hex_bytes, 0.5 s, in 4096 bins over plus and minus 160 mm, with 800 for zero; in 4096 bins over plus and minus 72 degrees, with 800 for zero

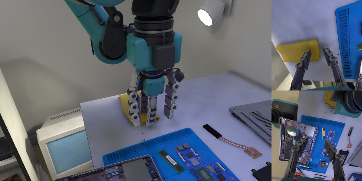R 27 238 327, 0 100 0, 94 0 35, 60. L 22 368 502, -6 98 18, 32 19 -93, 43. Camera 403, -2 49 87, 100 4 0

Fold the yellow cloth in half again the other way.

8008008008008008007B38057BD8738017FF803C72
